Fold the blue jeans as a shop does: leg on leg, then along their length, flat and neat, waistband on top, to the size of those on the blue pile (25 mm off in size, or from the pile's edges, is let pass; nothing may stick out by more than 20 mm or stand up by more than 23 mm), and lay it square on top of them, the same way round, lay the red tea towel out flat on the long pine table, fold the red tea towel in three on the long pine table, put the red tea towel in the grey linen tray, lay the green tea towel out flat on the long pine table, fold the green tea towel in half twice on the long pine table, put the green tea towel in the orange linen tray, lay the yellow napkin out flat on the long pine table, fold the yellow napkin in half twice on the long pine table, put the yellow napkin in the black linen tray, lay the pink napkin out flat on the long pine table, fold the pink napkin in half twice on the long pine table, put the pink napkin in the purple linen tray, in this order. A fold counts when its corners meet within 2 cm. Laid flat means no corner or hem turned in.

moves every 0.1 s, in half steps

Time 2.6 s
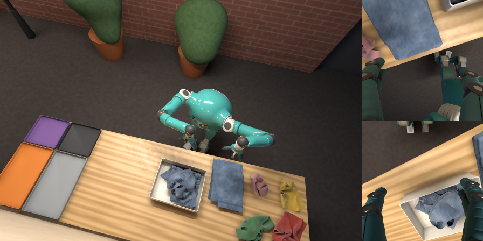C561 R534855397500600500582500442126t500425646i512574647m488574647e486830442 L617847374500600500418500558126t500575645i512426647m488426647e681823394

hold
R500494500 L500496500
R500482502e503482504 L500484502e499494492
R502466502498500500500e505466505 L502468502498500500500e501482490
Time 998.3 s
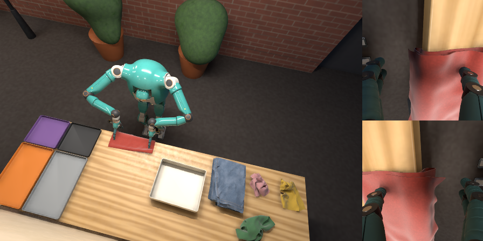C561 R380921448492595470522531593126t500425645i512574647m488574647e322857506 L459921429493595470478469408126t500575646i512426647m488426647e537861459

hold
R500502500 L500502498
R500502498 L500502498
hold
R500502500 L500502500
Lt500499500
hold
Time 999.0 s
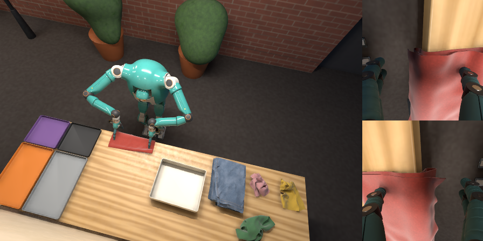C561 R380921448492595470522531592126t500424645i512574647m488574647e322857507 L459921429493595469478468408126t500576645i512426647m488426647e537862459

hold
Rt500501501 Lt500499500
L500502500
R500502498
hold
Rt500502500 Lt500498501
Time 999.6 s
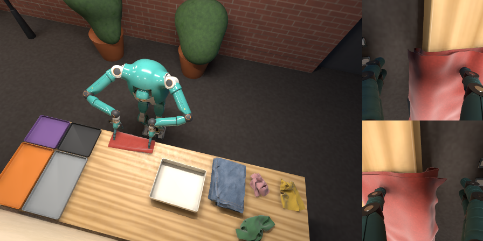C561 R379921447492595470522532592126t500424645i512574647m488574647e322858507 L459921429493595469478468408126t500576645i512426647m488426647e537862459

R500502500
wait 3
R500502500
L500502498
Lt500497502
Rt500503502 L500502500
hold
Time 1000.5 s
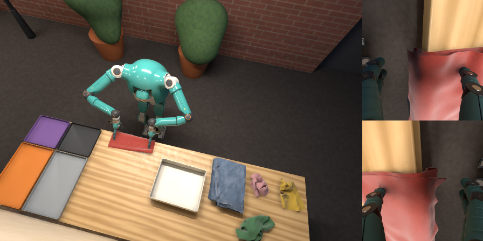C561 R379922448492595470522531592126t500424645i512574647m488574647e322858507 L459921429493595469478468408126t500575646i512426647m488426647e537862459

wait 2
Rt500504501
Lt500497500
hold
R499502496 L499502494
R498502490 L498502490504500499500
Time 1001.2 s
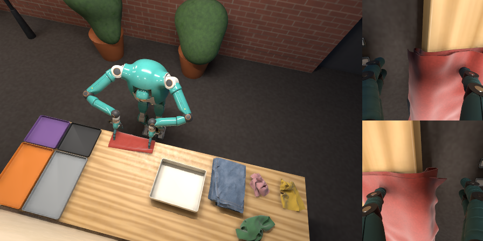C561 R379922447492595469522532592126t500425645i512574647m488574647e322858507 L459921429493595469478468408126t500575645i512426647m488426647e536862459

R497502488501500498500 L497502488t500498501
R497502488 L497502488
R495502487 L497502488t500499501
R495500487t500502501 L497500486t500499501
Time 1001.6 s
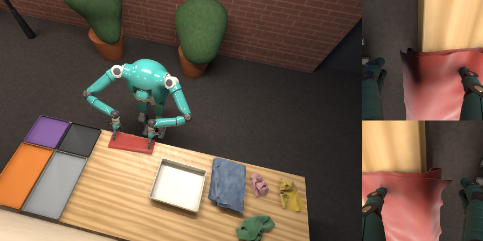C561 R379921445493595469522532592126t500426646i512574647m488574647e323857506 L458921427493595470478469408126t500574645i512426647m488426647e536862458

R495500487 L497500486
R497500486t500501501 L497500488
R497500486 L497500488
R497500488502500500500 L497502488502500500500
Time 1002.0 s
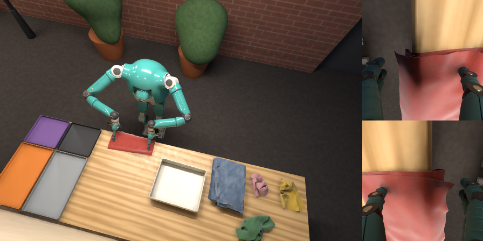C561 R378921443493595470522531592126t500426646i512574647m488574647e323857505 L458921424493595470478469407126t500574646i512426647m488426647e535861458

R498500492t500500501 L498502492t500501500
hold
Rt500501500 L500502498502500500500
Rt500501500
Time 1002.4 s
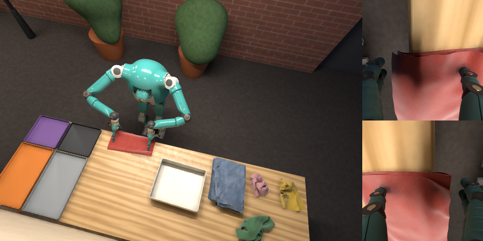C561 R378921442493595470522531593126t500425646i512574647m488574647e323857505 L457921423493595470478470407126t500576646i512426647m488426647e534861457

Lt500499500
Rt500501500
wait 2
Rt500501500
L500502500502500500500
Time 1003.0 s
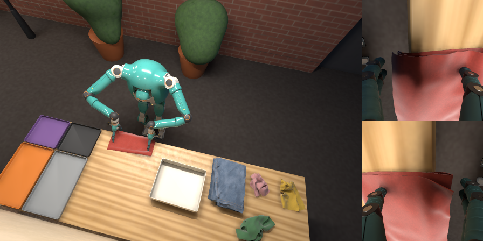C561 R378921442493595470522531593126t500425646i512574647m488574647e323857505 L457921423493595471478470407126t500576645i512426647m488426647e534861457

R500502498 L500502498504500499500
R500504498 L499500496504500499500t500498501
L499500494506500499500
R500504500 L498500492508500498500
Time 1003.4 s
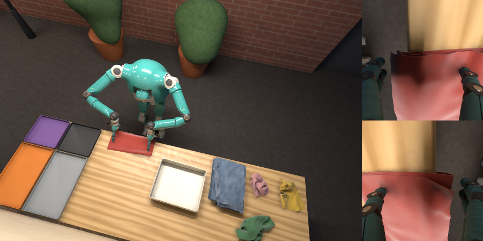C561 R378921442493595470522531592126t500425645i512574647m488574647e324857505 L457921422494596473478473406126t500575645i512426647m488426647e533861457

L498500490508500498500
L498500490508500498500
R498504499 L498500490510500498500
L500500490510500498500
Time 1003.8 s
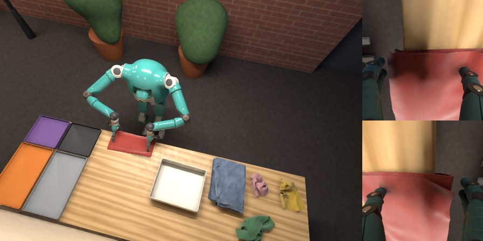C561 R378921442493595469522531592126t500425645i512574647m488574647e323857505 L457920421495597478478477405126t500575645i512426647m488426647e531860455

Rt500501500 L498502490510500498500
L498502490510500498500
L498500492510500498500
L500500492512500497500
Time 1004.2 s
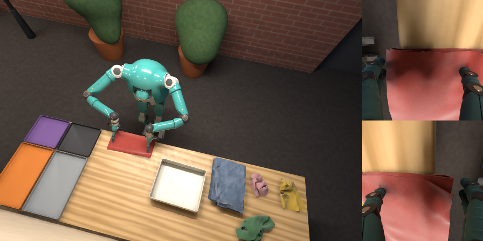C561 R378922442493595469522531592126t500424645i512574647m488574647e323857505 L456919419496598483477482404126t500575645i512426647m488426647e529859454

Rt500501501 L498502490512500497500t500498501
L497502488510500498500
R500504498 L498502490509500496500
L498502490511500495500
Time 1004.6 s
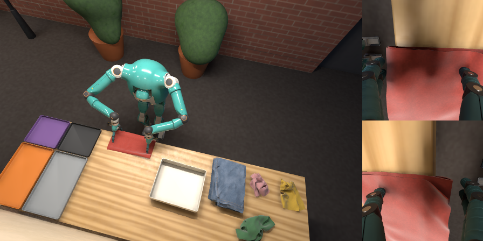C561 R378922442493595469522531592126t500424645i512574647m488574647e323857505 L456918418497599488477488403126t500575646i512426647m488426647e527858453

Rt500502502 L498502490512500497500
Rt500503502 L498502490512500497500
L500502490510500498500
Rt500504501 L500504490510500498500
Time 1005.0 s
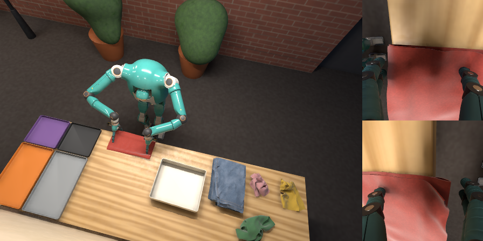C561 R378922442493595469522532592126t500424646i512574647m488574647e324857505 L455917416498600493477493403126t500575646i512426647m488426647e524857452

L498502490512500497500
Rt500504501 L498502490512500497500
L498502490512500497500t500498500
L498504490512500497500
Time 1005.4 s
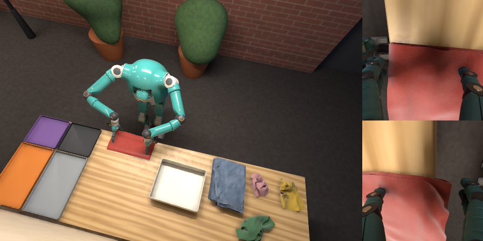C561 R378922442493595469522532592126t500424645i512574647m488574647e324857505 L455916414499600499477499403126t500574646i512426647m488426647e521856450

Rt500505502 L498504490512500497500t500499500
L498502492509500496500
L498504492507500496500t500501500
R500504500 L499504494508500498500
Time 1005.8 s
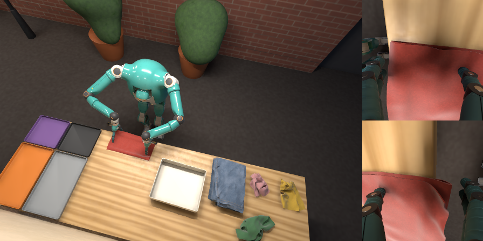C561 R378922442493595469522532592126t500424645i512574647m488574647e324857505 L454915413501600503477503403126t500573646i512426647m488426647e518855449

hold
Rt500506502 Lt500501500
Lt500501500
Lt500502500
hold
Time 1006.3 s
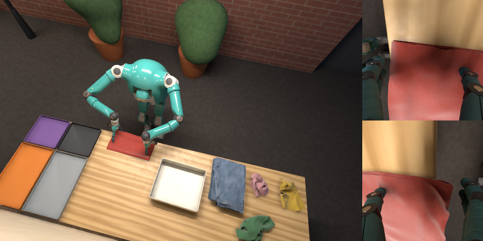C561 R378922441493595469522532592126t500425645i512574647m488574647e324857505 L454915413501600504477504403126t500576645i512426647m488426647e517855449

hold
hold
R500500502502500500500
R500494502498500500500 Lt500499500
R501490504494500501500
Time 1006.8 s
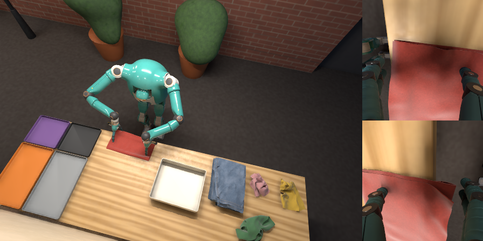C561 R378921442492594468522533592126t500428646i512574647m488574647e323857505 L454915413501600504477504403126t500576645i512426647m488426647e517855449

R503486505492500502500t500503502
R503486505490500502500t500498500
R504492507490500502500t500496499
R504498509490500502500t500496498
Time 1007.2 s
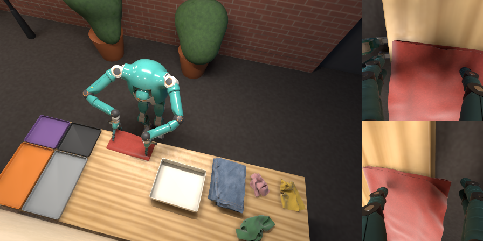C561 R379918443491592461521540589126t500427647i512574647m488574647e322857507 L454915412501600504477504403126t500576645i512426647m488426647e517855449

R504498509490500502500 Lt500498501
R504498507492500502500
R503498505494500501500
hold
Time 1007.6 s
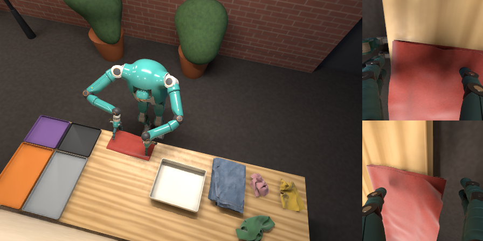C561 R380918445490589456521545587126t500425645i512574647m488574647e321858508 L454915412501600504477504403126t500576645i512426647m488426647e517855449

hold
hold
Rt500509500i500491500m500491500
Rt500512500i500488500m500488500
Rt500511500i500489500
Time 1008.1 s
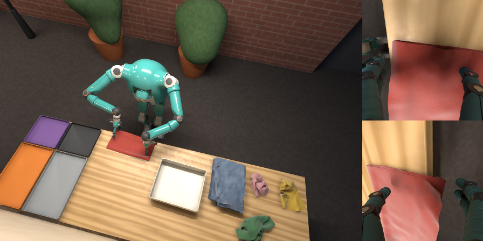C561 R380918445490589456521545587112t500435646i512564647m488564647e321858508 L454915412501600504477504403126t500576645i512426647m488426647e517855449

Rt500508499i500490499m500491499 Lt500497502
Rt500507500i500489500m500490500
Rt500506500i500489500m500489500
Rt500506500i500488500m500489500
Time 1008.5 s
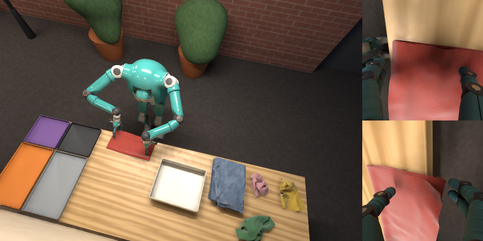C561 R380918445490589456521545587092t500443646i512552647m488553647e321858508 L454915412501600504477504403126t500575646i512426647m488426647e517855449

Rt500507500i500489500m500489500
Rt500507500i500489500m500489500
Rt500508500i500488500m500489500
Rt500508500i500488500m500488500 Lt500498500
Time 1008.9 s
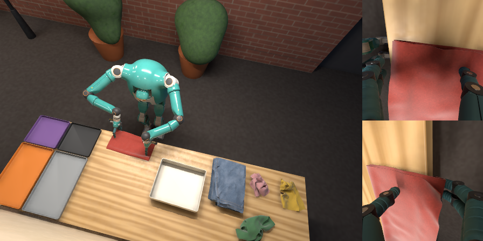C561 R380918445490589456521545587070t500452646i512538647m488540647e321858508 L454915412501600504477504403126t500575646i512426647m488426647e517855449

Rt500509500i500495500m500490500
Rt500509500i500495500m500495500
Rt500509500m500496500
Rt500502499i500497499m500497499
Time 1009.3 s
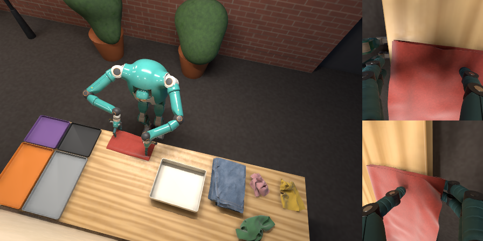C561 R380918445490589456521545587053t500462646i512532647m488532647e321858508 L454915412501600504477504403126t500575645i512426647m488426647e517855449

Rt500510498i500489498m500489498
Rt500505500i500499500m500499500
hold
hold
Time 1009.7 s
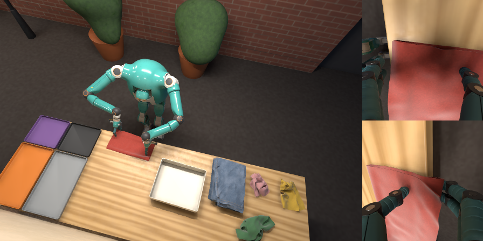C561 R380918445490589456521545587045t500467645i512530647m488529647e321858508 L454915412501600504477504403126t500575645i512426647m488426647e517855449

hold
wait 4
R502494500
R502486500 Lt500497502
R501484498
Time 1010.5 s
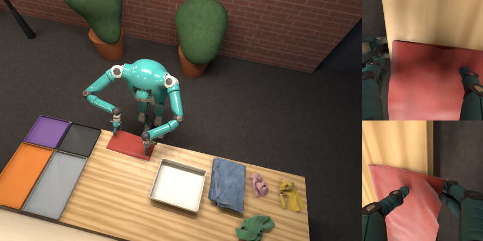C561 R380916445490589456521545587046t500467645i512531647m488530647e321858508 L454915412501600504477504403126t500575645i512426647m488426647e517855449

R500484498
R500482498 Lt500497501
R500482498
hold
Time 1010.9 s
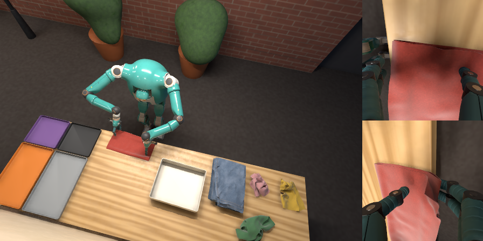C561 R380912445490589456521545587046t500467645i512531647m488530647e321856508 L454915412501600504477504403126t500575646i512426647m488426647e517855449

R502498500
hold
hold
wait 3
R499502502t500504500i500496500m500495500
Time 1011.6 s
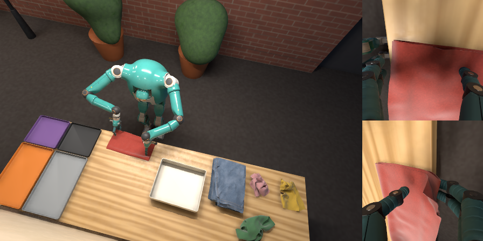C561 R380912445490589456521545587046t500467645i512530647m488530647e321856507 L454915412501600504477504403126t500575646i512426647m488426647e517855449

R499506506t500505500i500495500
R500508510t500505500i500495500m500495500
R502508510t500505500i500495500m500495500
R502506508t500505500i500495500m500495500
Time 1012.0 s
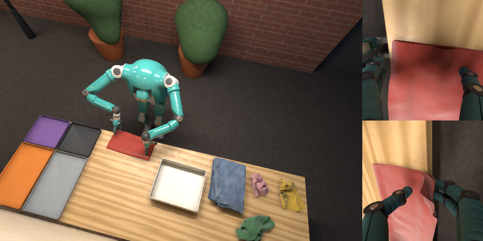C561 R380914447490589456521545587034t500474645i512525647m488524647e321857508 L454915412501600504477504403126t500575646i512426647m488426647e517855449

R499504506t500505500i500495500m500495500
R499506506t500505500i500495500m500495500
R502506508t500505500i500495500m500495500
R503504505t500505500i500495500m500495500
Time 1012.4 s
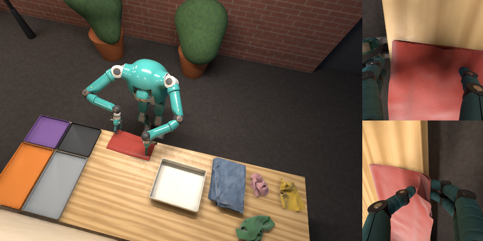C561 R380914448490589456521545587022t500480645i512519647m488518647e320857509 L454915412501600504477504403126t500575646i512426647m488426647e517855449

Rt500505500i500495500m500495500
Rt500505500i500495500m500494500
Rt500505500i500495500m500494500
Rt500505500i500495500m500494500
